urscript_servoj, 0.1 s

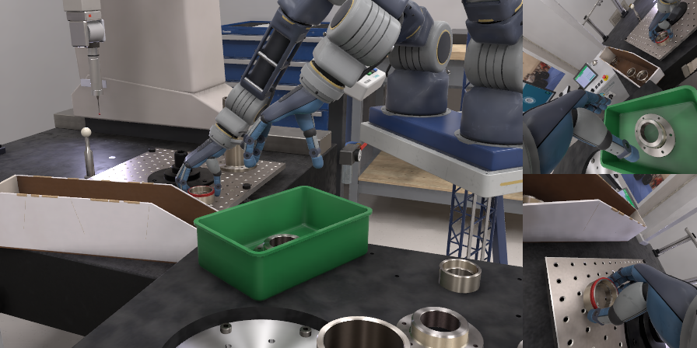R joints -29 58 -36 113 148 24 -116, 734 -141 51, 0 0 -100, 97 -22 0, 51, tips 13 8 105, 18 71 105, 3 71 105, -10 65 102. L joints 18 31 -8 105 63 41 -107, 708 252 231, 0 0 -100, -82 57 0, 81, tips 13 8 104, 18 -87 105, 3 -87 106, -11 -88 102. Torso joints 515. Camera 1032 1000 481, -34 -89 -32, -93 36 -1
servoj([-0.5100, 1.0155, -0.6329, 1.9770, 2.5876, 0.4239, -2.0290]) # right
rq_move(94) # right
set_thumb([0.013, 0.008, 0.105]) # right
set_index([0.018, 0.071, 0.105]) # right
set_middle([0.003, 0.071, 0.105]) # right
set_ring([-0.010, 0.065, 0.102]) # right
servoj([0.3073, 0.5432, -0.1414, 1.8378, 1.0926, 0.7076, -1.8701]) # left
rq_move(0) # left
set_thumb([0.013, 0.008, 0.104]) # left
set_index([0.018, -0.087, 0.105]) # left
set_middle([0.003, -0.087, 0.106]) # left
set_ring([-0.011, -0.088, 0.102]) # left
set_torso([0.515])

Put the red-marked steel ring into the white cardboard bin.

rq_move(142) # right
set_thumb([0.016, 0.044, 0.095]) # right
set_index([0.017, 0.047, 0.100]) # right
set_middle([0.004, 0.057, 0.102]) # right
set_ring([-0.010, 0.064, 0.102]) # right
servoj([0.3055, 0.5394, -0.1442, 1.8348, 1.0859, 0.7122, -1.8617]) # left
set_thumb([0.013, 0.009, 0.104]) # left
set_index([0.018, -0.088, 0.105]) # left
